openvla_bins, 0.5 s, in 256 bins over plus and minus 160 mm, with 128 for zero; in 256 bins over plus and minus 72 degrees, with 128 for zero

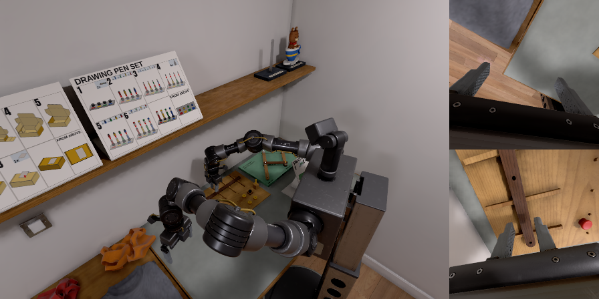R -63 238 1580, 4 80 59, 67 42 -62, 34. L -165 357 942, 4 80 59, 49 -53 69, 110. Base. Camera 1201, -4 -80 -59

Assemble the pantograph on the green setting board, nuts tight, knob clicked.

128 131 130 128 128 128 78 128 128 128 128 128 128 255 128 128 128
